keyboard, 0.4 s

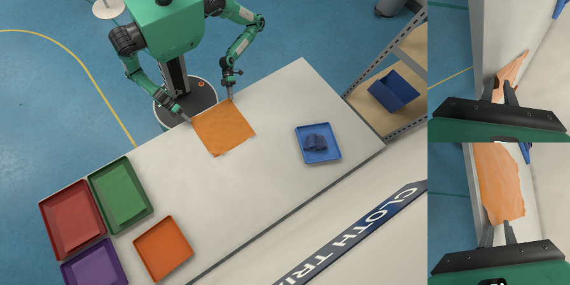R -162 1208 592, 72 51 -47, 29 -84 -46, 23. L 84 1209 743, 11 51 -85, 29 -84 -46, 22. Base. Camera 2015, -1 94 35, 100 1 0

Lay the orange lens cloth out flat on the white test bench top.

R> a5 r9 w2 z3 L> d1 r10 w6 z4
